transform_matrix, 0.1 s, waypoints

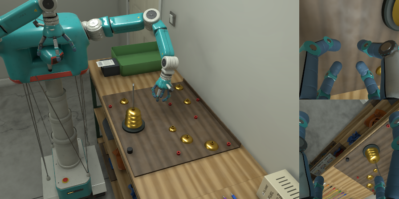R 352 51 454, 0 0 -100, 0 100 0, 126, tips 0 -73 123, 72 0 123, 0 72 123, -72 0 123. L 386 534 122, 0 -21 -98, 71 -69 15, 36, tips 0 25 123, 25 0 123, 0 -25 123, -24 0 123. Base. Camera 1483 41 998, -75 30 -60, 34 94 3
right matrix: -1.000 0.001 -0.002 0.352 0.001 1.000 0.000 0.051 0.002 0.000 -1.000 0.454; gripper: 0.126; thumb: 0.000 -0.073 0.123; index: 0.072 0.000 0.123; middle: 0.000 0.072 0.123; ring: -0.072 0.000 0.123
left matrix: 0.702 0.712 0.004 0.386 0.696 -0.685 -0.214 0.534 -0.149 0.153 -0.977 0.122; gripper: 0.036; thumb: 0.000 0.025 0.123; index: 0.025 0.000 0.123; middle: 0.000 -0.025 0.123; ring: -0.024 0.000 0.123
base: 0.000 0.000 0.000

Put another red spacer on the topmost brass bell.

right matrix: -1.000 0.001 -0.001 0.352 0.001 1.000 0.000 0.051 0.001 0.000 -1.000 0.454
left matrix: 0.702 0.712 0.002 0.350 0.708 -0.698 -0.107 0.611 -0.075 0.077 -0.994 0.082; thumb: 0.000 0.024 0.123; index: 0.025 0.000 0.124
